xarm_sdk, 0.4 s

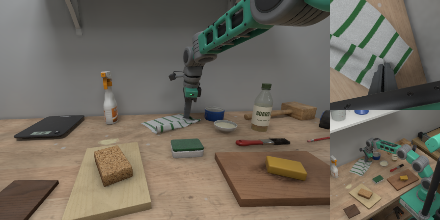R 747 122 904, 24 4 -97, 97 -11 23, 2. Camera 47 280 1150, 95 -8 -30, -9 -100 -1
arm.set_servo_cartesian([746.6, 121.6, 904.4, 166.5, -3.7, 84.1])
arm.set_gripper_position(18)

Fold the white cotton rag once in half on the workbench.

arm.set_servo_cartesian([746.5, 121.6, 904.3, 166.5, -3.7, 84.1])
arm.set_gripper_position(95)
